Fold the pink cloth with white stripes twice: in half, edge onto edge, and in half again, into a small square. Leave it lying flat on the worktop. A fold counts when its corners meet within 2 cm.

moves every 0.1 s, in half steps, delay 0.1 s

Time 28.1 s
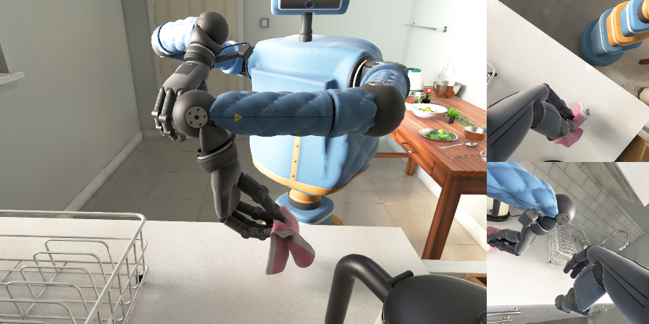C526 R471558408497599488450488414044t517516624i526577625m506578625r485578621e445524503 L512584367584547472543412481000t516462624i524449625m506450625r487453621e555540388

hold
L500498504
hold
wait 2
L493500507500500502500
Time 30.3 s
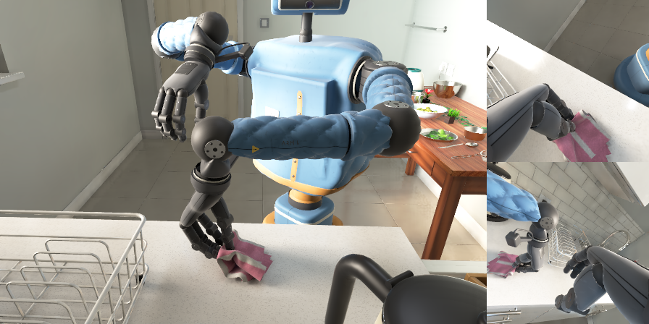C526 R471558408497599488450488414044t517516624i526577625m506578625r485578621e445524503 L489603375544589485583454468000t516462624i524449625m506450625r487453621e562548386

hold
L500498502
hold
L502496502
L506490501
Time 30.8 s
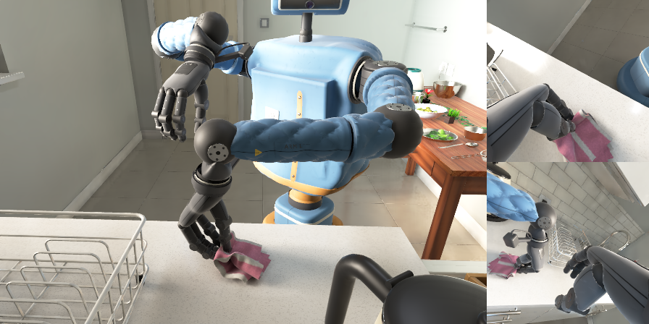C526 R471558408497599488450488414044t517516624i526577625m506578625r485578621e445524503 L488603375541590486584457467000t516462624i524449625m506450625r487453621e563549385

L514482498500500502500
L522474497
L528468495500500504500
L533464492502500504500
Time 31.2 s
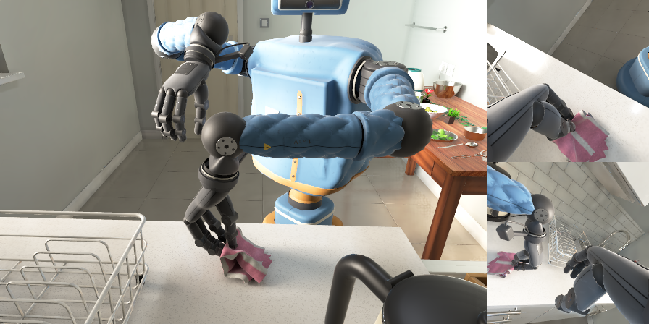C526 R471558408497599488450488414044t517516624i526577625m506578625r485578621e445524503 L491600374540591486584458467000t516462624i524449625m506450625r487453621e566548384

L539460489502500504500
L543460487500500504500
L543462487501500506500
L543464489503500506500
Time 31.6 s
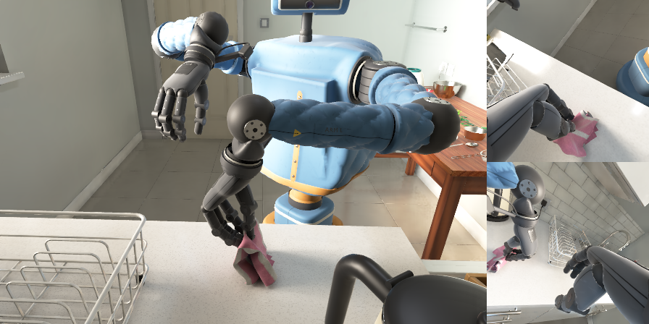C526 R471558408497599488450488414044t517516624i526577625m506578625r485578621e445524503 L500592371537592487586461467000t516462624i524449625m506450625r487453621e575546383

L543464489502500504500
L541468489502500502500
L535472492500500504500
L525478493
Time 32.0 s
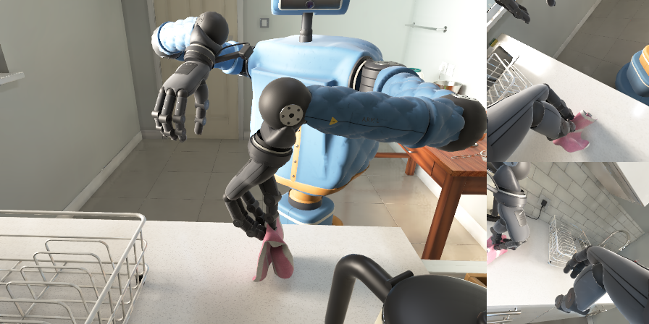C526 R471558408497599488450488414044t517516624i526577625m506578625r485578621e445524503 L509585368533594488587465466000t516462624i524449625m506449625r487453621e584544382

L520484496
L510490501502500500500
L504494501
hold
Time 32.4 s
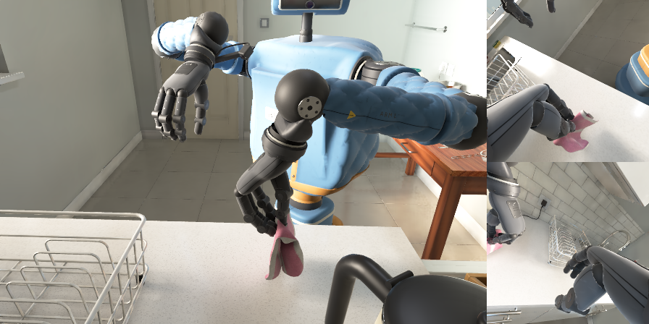C526 R471558408497599488450488414044t517516624i526577625m506578625r485578621e445524503 L512583367532594489588466466000t516462624i524449625m506449625r487453621e589544382

hold
hold
hold
L499496506
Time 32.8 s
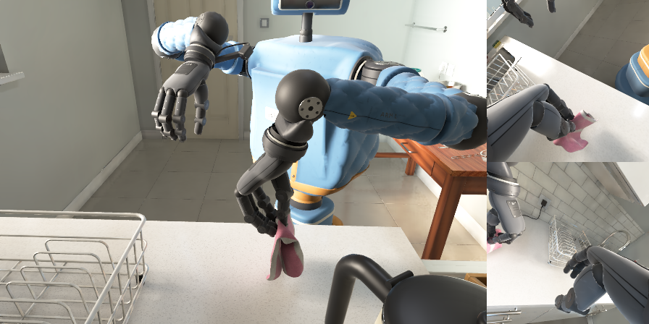C526 R471558408497599489450488414044t517516624i526577625m506578625r485578621e445524503 L512583367532594489588466466000t516462624i524449625m506449625r487453621e589544382

hold
L499498504
hold
hold
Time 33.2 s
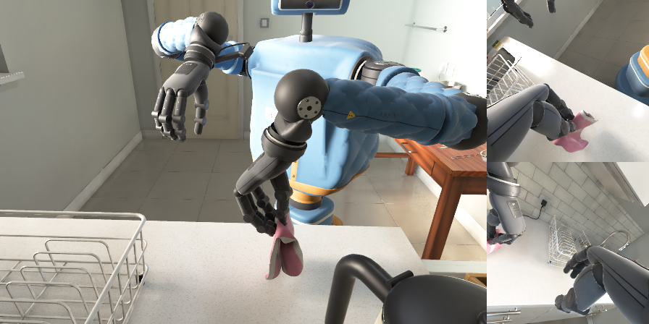C526 R471558408497599488450488414044t517516624i526577625m506578625r485578621e445524503 L512583367532594489588466466000t516462624i524449625m506449625r487453621e588544382

hold
hold
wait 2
L493500507498500496500
L483504510497500492500
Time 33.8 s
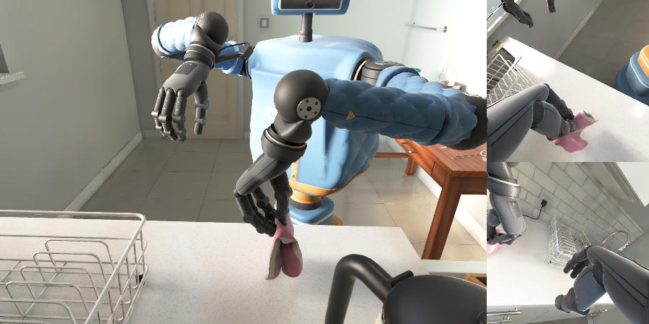C526 R471558408497599488450488414044t517516624i526577625m506578625r485578621e445524503 L512583367533594489587466466000t516462624i524449625m506449625r487453621e588544382

L475510511497500492500
L471516512497500492500
L469522514497500492500
L469524514495500493500
